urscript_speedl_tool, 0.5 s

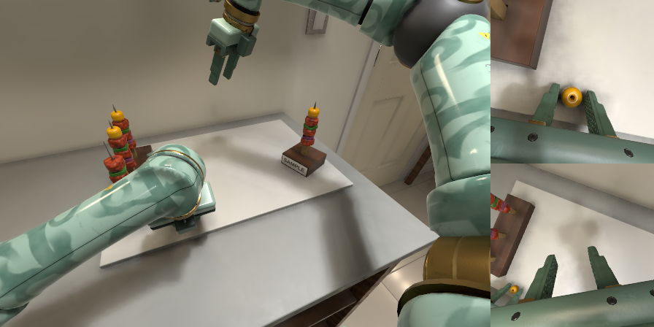R -58 151 528, -36 90 23, 54 0 84, 44. L -127 372 280, -16 90 40, 93 0 38, 36. Base. Head -37 39. Camera 402, 0 62 78, 100 0 0

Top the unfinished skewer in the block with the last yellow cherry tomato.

speedl(in_tool([0.000, 0.000, 0.000, 0.00, 0.00, 0.00]), a=5) # right
rq_move(153) # right
speedl(in_tool([0.012, -0.005, -0.021, 0.00, 0.00, 0.00]), a=5) # left
rq_move(202) # left
set_base([0.000, 0.000, 0.000])
set_head([0.00, 0.00])
